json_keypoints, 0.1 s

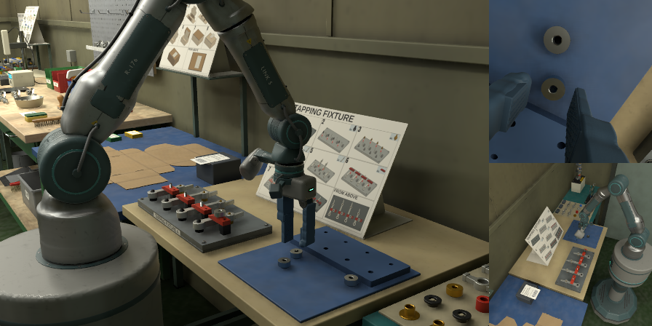R 458 -133 45, 0 0 -100, -11 99 0, 40. Base. Camera -344 -984 560, 60 75 -28, 78 -63 -3
{"arm": {"points": [458.5, -133.2, 165.2, 461.2, -163.1, 45.2, 454.8, -103.6, 45.2]}, "base": [0.0, 0.0, 0.000]}

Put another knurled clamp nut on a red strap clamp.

{"arm": {"points": [458.7, -135.1, 157.2, 461.4, -164.9, 37.2, 455.0, -105.3, 37.2]}, "base": [-0.2, 0.1, 0.000]}
